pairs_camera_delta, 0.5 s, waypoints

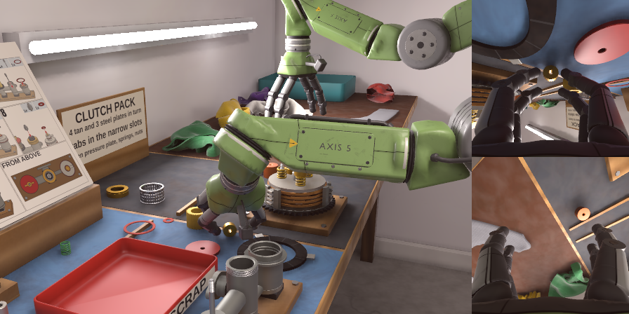R 148 -109 1193, 1 96 30, -81 18 -56, 126, tips 18 -74 147, 18 74 146, -18 74 146, -18 -74 147. L -13 112 871, -12 53 84, -98 7 -18, 31, tips 18 24 147, 18 -23 147, -18 -22 146, -18 22 146. Base. Camera 391, -1 -96 -29

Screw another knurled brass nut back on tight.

R: thumb thumb_x=+0 thumb_y=+0 thumb_z=+0 index index_x=+0 index_y=+0 index_z=+0 middle middle_x=+0 middle_y=-1 middle_z=+1 ring ring_x=+0 ring_y=+0 ring_z=+0 | L: position x=-2 y=-5 z=+12 rotation rx=-32.1 ry=+2.2 rz=-6.0 thumb thumb_x=+0 thumb_y=+0 thumb_z=+0 index index_x=+0 index_y=-1 index_z=+0 middle middle_x=+0 middle_y=-1 middle_z=+0 ring ring_x=+0 ring_y=+1 ring_z=+0
